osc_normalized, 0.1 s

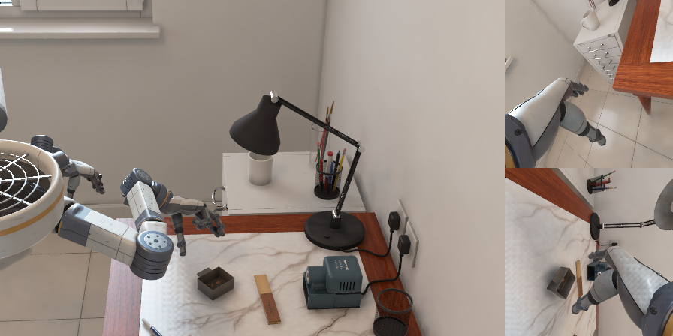R 408 -335 115, -6 -63 -77, 100 -10 0, 96, tips 15 -12 123, 23 106 124, 6 106 125, -10 40 66, -21 39 60. L 372 80 72, 0 0 -100, -100 0 0, 96, tips 15 12 123, 21 -106 124, 4 -106 125, -13 -107 122, -28 -104 102. Camera -665 -1366 1252, 66 54 -53, 65 -76 3

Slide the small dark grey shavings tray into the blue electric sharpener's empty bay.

[0.000, 0.000, -0.046, 0.000, 0.000, 0.000, -1.00, 0.000, 0.000, 0.000, 0.000, 0.000, 0.000, 0.000, 0.000, 0.000, 0.000, 0.000, 0.000, 0.000, 0.000, 0.000, 0.000, 0.000, -0.045, 0.000, 0.000, 0.000, -1.00, 0.000, 0.000, 0.000, 0.000, 0.000, 0.000, 0.000, 0.000, 0.000, 0.000, 0.000, 0.000, 0.000, 0.000, 0.000]
